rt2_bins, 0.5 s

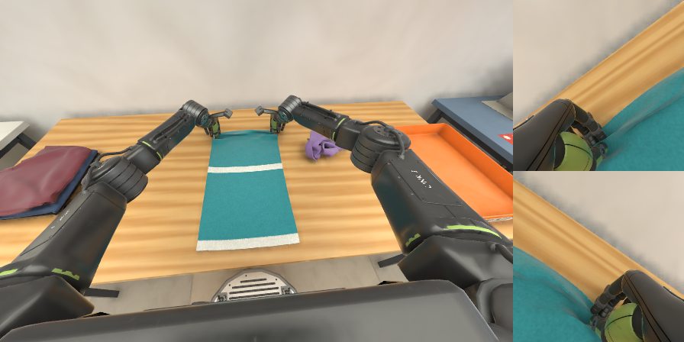R 713 -138 17, 4 8 -100, 100 -3 4, 0, tips 15 44 122, 19 58 125, 4 59 125, -12 52 122, -27 54 110. L 710 115 17, 4 -7 -100, -100 2 -4, 0, tips 17 -45 121, 20 -61 125, 4 -60 125, -13 -54 121, -28 -56 110. Base. Head -5 52. Camera 98 -7 527, 61 -5 -79, -9 -100 0

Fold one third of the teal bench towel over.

0 126 128 134 128 125 128 255 128 128 128 128 127 127 128 126 128 128 128 128 128 128 128 127 128 135 128 125 129 254 128 126 128 128 128 128 128 129 128 128 129 128 128 129 128 128 128 128 128 128
